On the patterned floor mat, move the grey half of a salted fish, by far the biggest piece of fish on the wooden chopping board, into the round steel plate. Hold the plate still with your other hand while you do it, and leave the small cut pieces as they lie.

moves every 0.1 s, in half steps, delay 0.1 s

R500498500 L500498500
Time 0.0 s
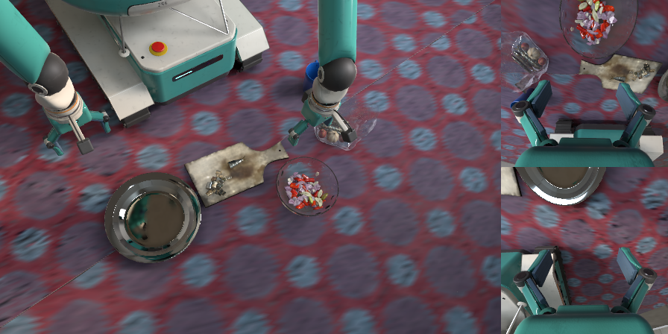C565 R426705356500600500418500443096e405578367 L557713373500600500418500443096e542610428

R500502500 L500500500
R500514500e500518500 L500514500e500518500
R500532500e500534500 L500532500e500534500
R500544502e500548498 L500546500e500548500
R500548502e500550496 L500546500e500550500
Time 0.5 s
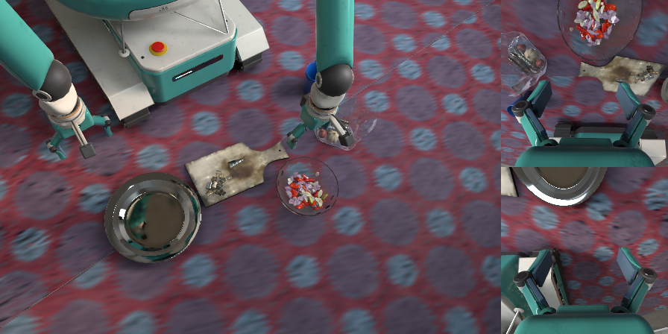C565 R427710355500600500418500443096e406582367 L557718373500600500418500443096e542615428

R500544500e500546498 L500542500e500546500
R500538500e500542500 L500538500e500540500
R500534500e500538502 L500534500e500538500
R500528500e498532506 L500530500e500532502
R500514500e498518506
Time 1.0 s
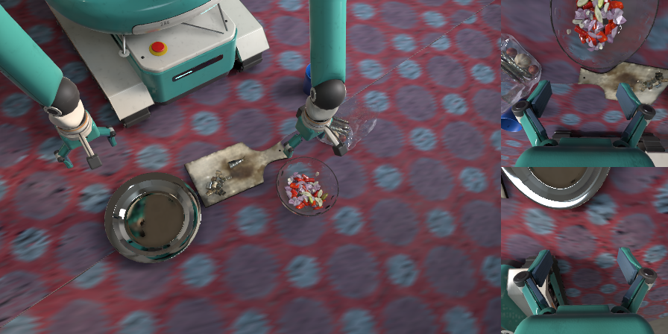C565 R427722356500600500418500443096e406595366 L557730373500600500418500443096e542627428

L500498500
L500494500
hold
hold
R516494494500510500460 L482500500492496510460
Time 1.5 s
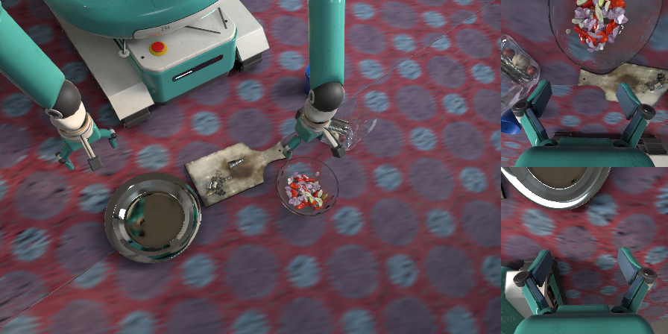C565 R427723356500600500418500443096e406597367 L557731373500600500418500443096e542629428

R538490489500520500460 L458502501483492520460
R567486482500534500460 L432506502475488533460
R585482478500542500460 L414508500467486543460
R585482480500542500468 L416508500469484543460
R574482484500538500500 L426506500473484535460
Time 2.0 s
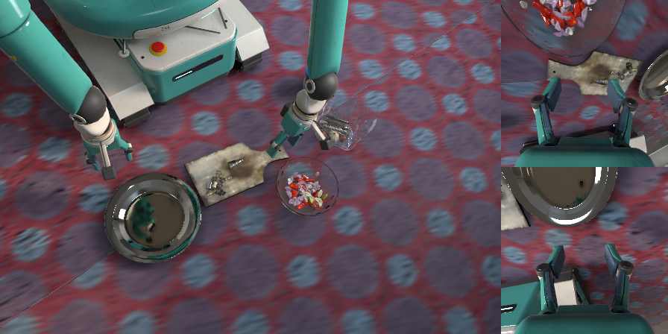C565 R442721352500600500406500466056e415597367 L541734373476595479428468439064e546625431

R568484486500536498500 L432506500477486533468
R570484488498538498500 L432506500479486531500
R572486490498540500500 L430508500481486530500
R576486492500542500500 L426508500481486528500
R580486494500546498500 L420510500481484526500
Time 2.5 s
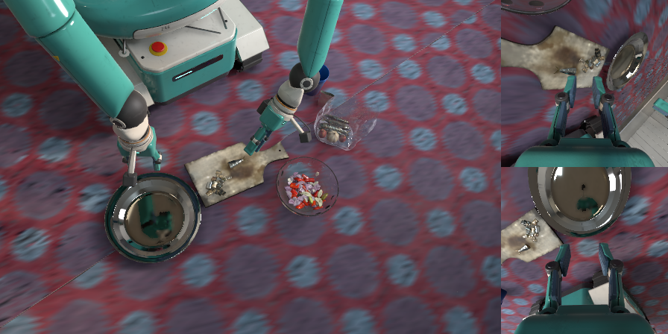C565 R461717348499600500400499502045e428597368 L523736373455579459449439439025e549627433

R584488500500552498500 L414512498483482526500
R588490506500558500500 L408514496485480524500
R588490514500562500500 L402518495487478520500
R583492522500564500500 L400522493490478512500
R579494528500566498500 L402526487494478504500
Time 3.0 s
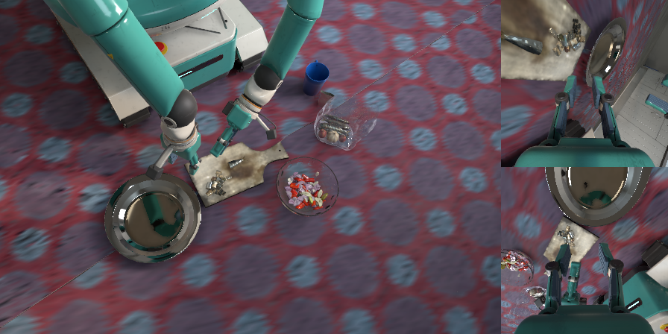C565 R483715350500600500414499551045e444600371 L499741372450563441474424441025e544636429

R573498534498566498500 L406528484498480500500
R567500540498562500500 L410530482500480496500
R557500538500552500500 L426526484500484496500
R541498527500538498500 L448518489500488496500
R524498515500522498500 L472508493
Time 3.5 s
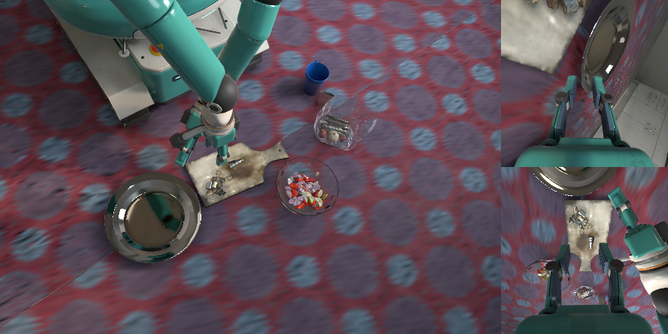C565 R501716359499600500453500588045e457602377 L477749368461563433482424438025e522644419

L488502496498496498500
L498498498
L500496500500500500500
hold
R500496500
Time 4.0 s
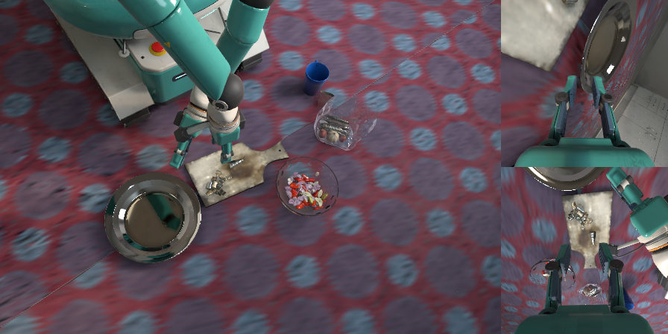C565 R503716360500600500458500591045e459603378 L474750367464563432483423438025e517645417

hold
R500494500
R500492500 L500494500
L500492500
hold
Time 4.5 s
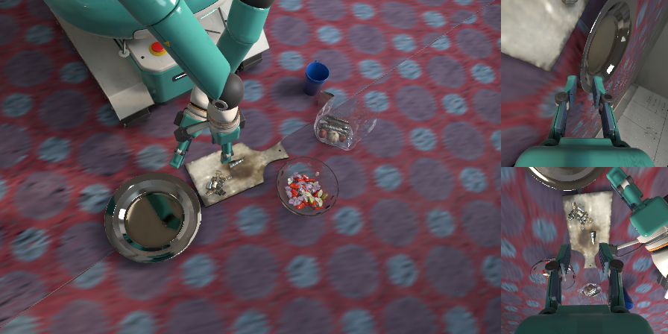C565 R503715360500600500458500591045e459602378 L474750367464563432483423438025e517645417

hold
hold
R510506508 L496506490
R522518517 L491516480
R533538525 L485524476
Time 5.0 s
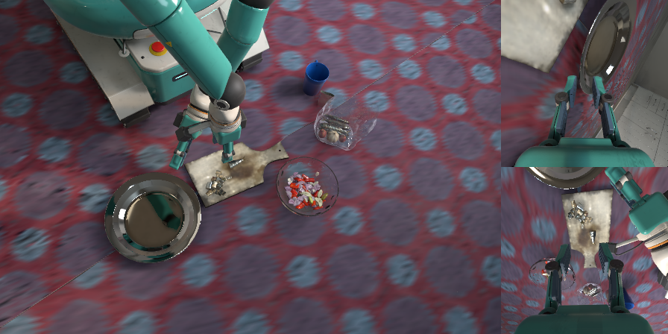C565 R504717361500600500458500591045e460603378 L474751366464563432483423438025e516645417

R539554529 L481524475
R535570531 L483524478
R527578529 L489518480500500500482
R517580526 L494510488
R509574520
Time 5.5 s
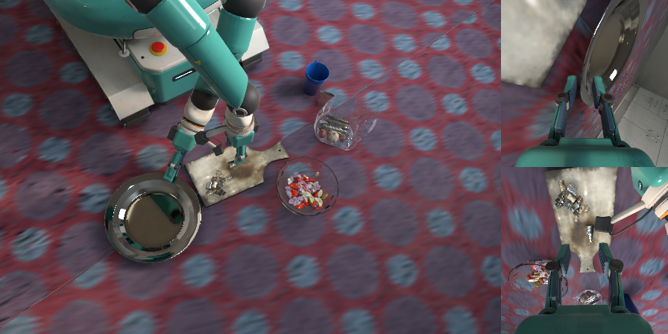C565 R513734369500600500458500591045e470617381 L470758360463563432483423438025e510653417

R504554514
R504532510
R502512506
hold
L500496500500500500497
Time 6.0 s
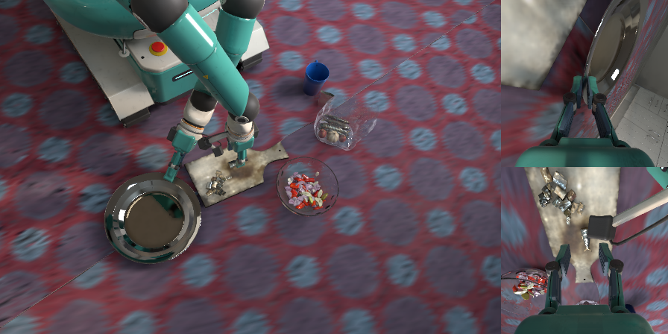C565 R514745372500600500458500591045e473628382 L470758360463563432483423438007e510654417

hold
hold
hold
hold
hold
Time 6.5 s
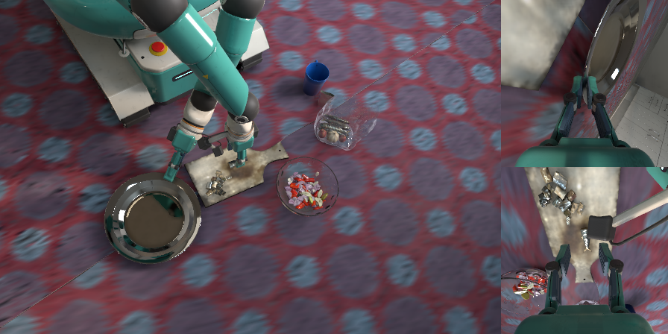C565 R514745372500600500458500591045e473628382 L470758360463563431482423439007e510654417

R500508500
R500522498500498500500
R498532498500494500500
R496534498500494500500
R496536498500494500500
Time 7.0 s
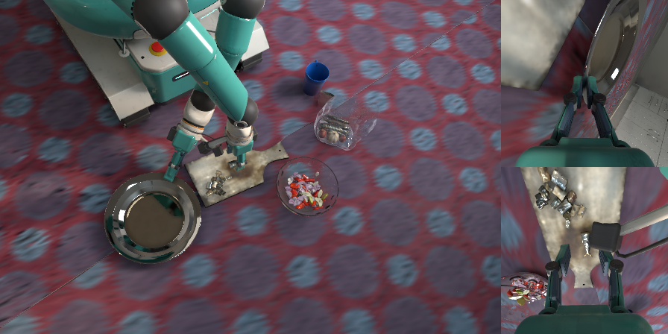C565 R513751371500600500456500590045e474632382 L470758360463563431482423439007e510654417

R496534498
R498530500498496500500
R498522502498496500500
R498510500
hold
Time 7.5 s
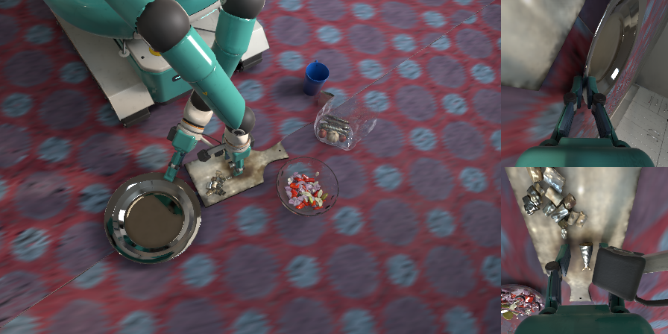C565 R513759371500600500452500588045e474641382 L470758360463563431482423439007e510654417

hold
R502496500500500498466
hold
R500496500500500500500
hold
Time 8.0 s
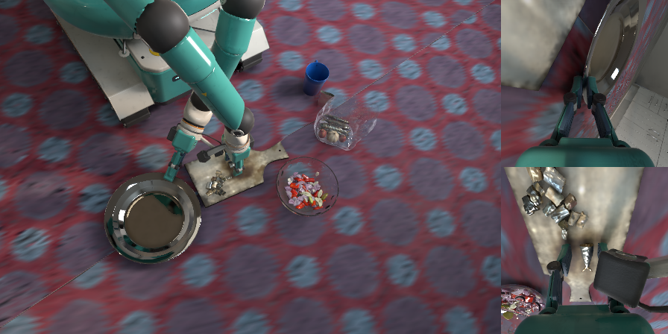C565 R513760371500600500452500588036e474642382 L470758360463563431482423439007e510654417

hold
hold
hold
hold
hold
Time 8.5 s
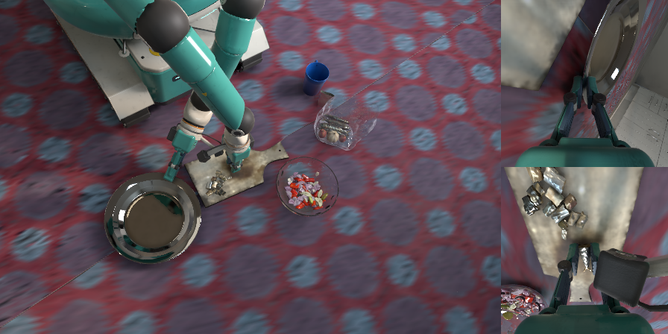C565 R513760371500600500452500588018e474642382 L470758360463563431482423439007e510654417

R500484500
R500470502
R500452502
R498444502
R500448500
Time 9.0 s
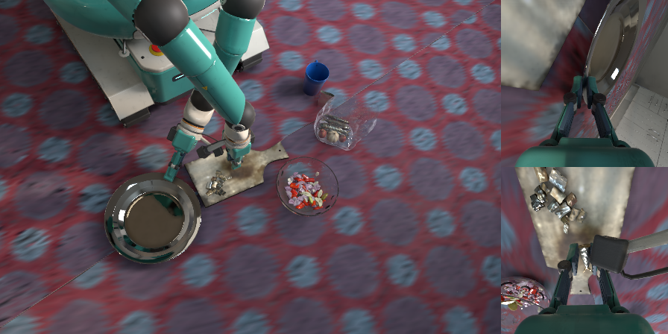C565 R513753371500600499452501588018e473636381 L470758360463563431482423439007e510654417

R500464500
R500482500
hold
hold
hold
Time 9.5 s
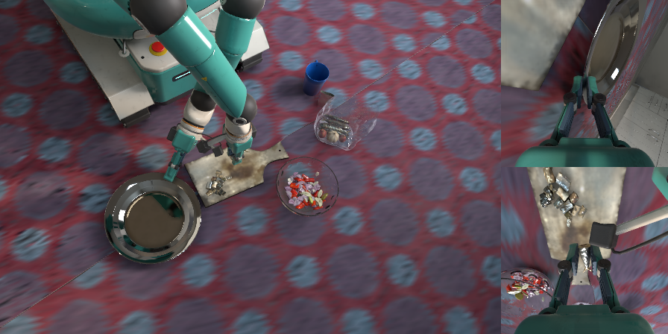C565 R513747371500600500452500588018e473629381 L470758360463563431482423439007e510654417

hold
R490492486
R479488467
R465480447
R456476433
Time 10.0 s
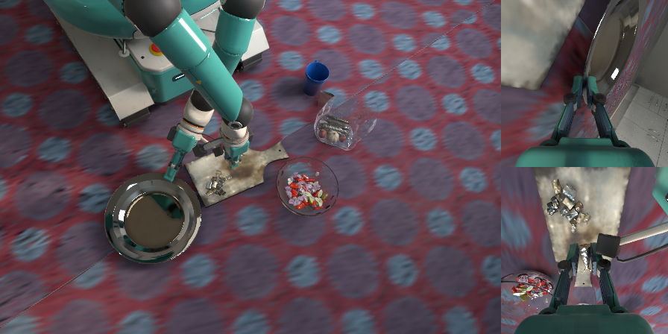C565 R510746367500600500452500588018e471629379 L470758360463563431482423439007e510654417

R444476426
R436480424
R426484426
R422486430
R416492436
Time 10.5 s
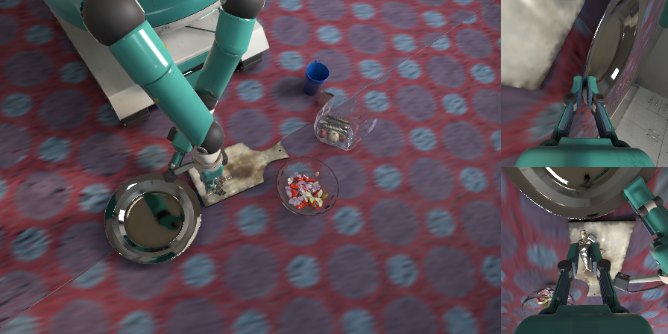C565 R493741347500600500452500588018e457625370 L470758360463563431482423439007e510654417

R414496442
R409500448
R409502454
R409510458
R413522462
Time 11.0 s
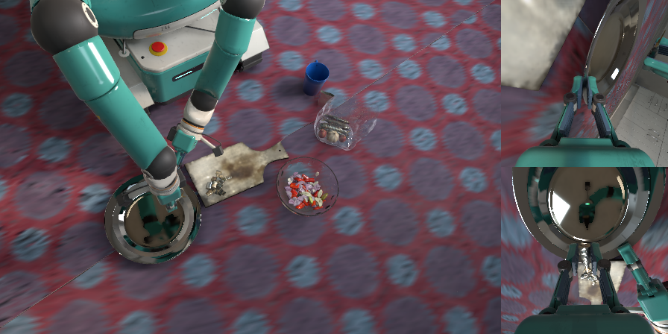C565 R470742333500600500452500588018e440625362 L470758360463563431482423439007e510654417

R437548472
R464568485
R486564494
R498546498
R500528498
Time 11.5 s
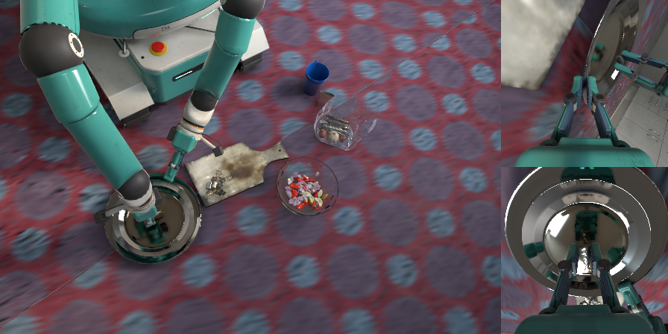C565 R458756328500600500452500588018e432637359 L470758360463563431482423439007e510654417

R500518500500500500524
R500508500
hold
hold
hold
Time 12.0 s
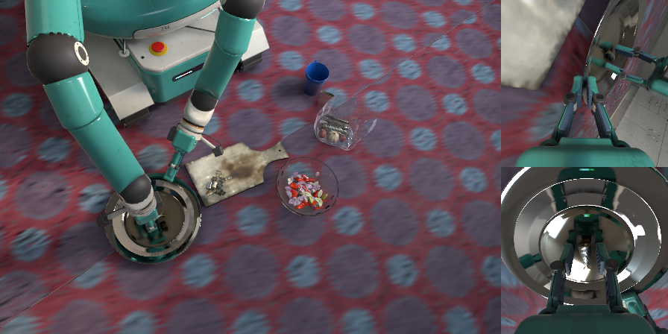C565 R458760328500600500452500588041e432643360 L470758360463563431482423439007e510654417

hold
hold
hold
R500480500
R498462500
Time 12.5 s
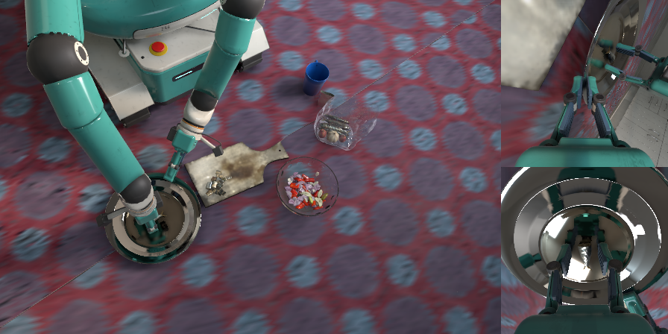C565 R458760328500600500452500588042e432643360 L470758360463563431482423439007e510654417

R496436500
R490422504 L500498500502498500519
R478410501
R464408503
R456412505
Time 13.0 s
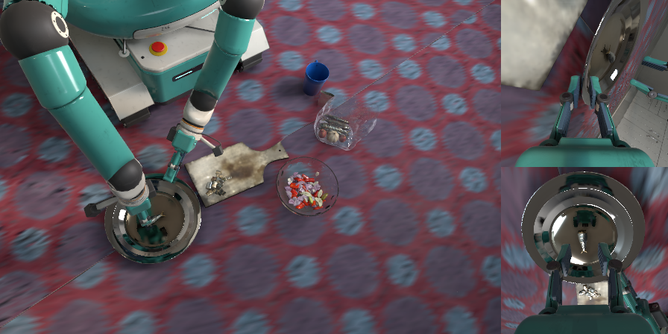C565 R454742328500600499452501588042e429626359 L470758360464563431483423438021e510654417

R456424507 L502494502
R466444507 L506486510
R476462505 L511474520
R488480504 L515456532
L519440539
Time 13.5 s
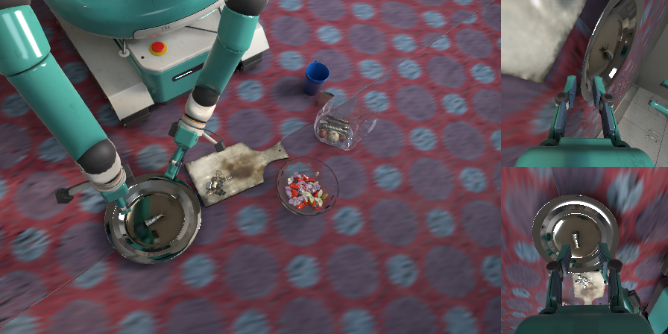C565 R445727330500600500452500588042e420610362 L471754363464563431483423438026e512651417

L519424537
L515414530
L511414524
L510424518
L506444512
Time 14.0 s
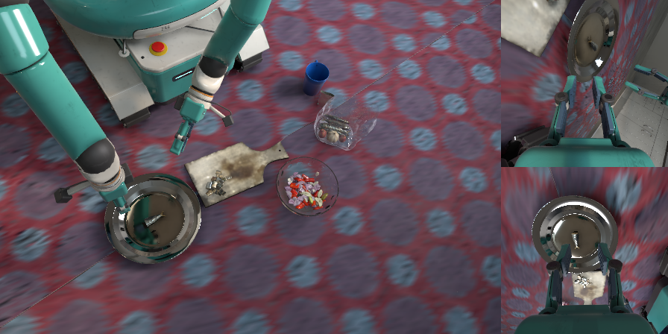C565 R445727330500600500452500588042e420609362 L476735371464563431483423438026e518631417

L502462508
L500480504
hold
hold
hold
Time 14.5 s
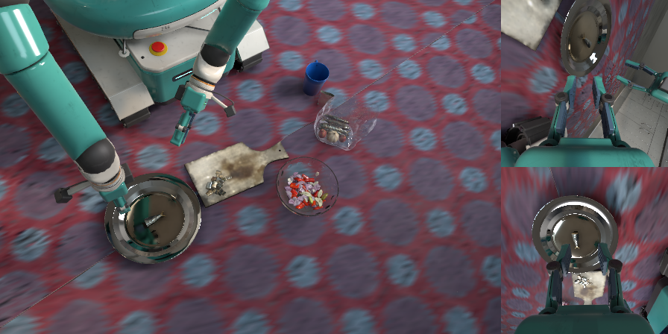C565 R445727330500600500452500588042e420609362 L476728373464563432483423438026e519623418

hold
hold
hold
hold
hold
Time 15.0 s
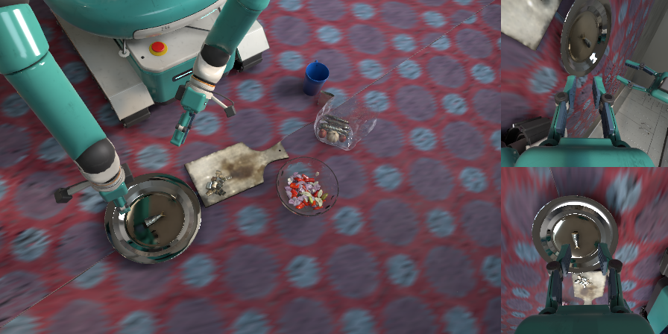C565 R445727330500600500452500588042e420609362 L476728373464563432483423438026e519623418

done
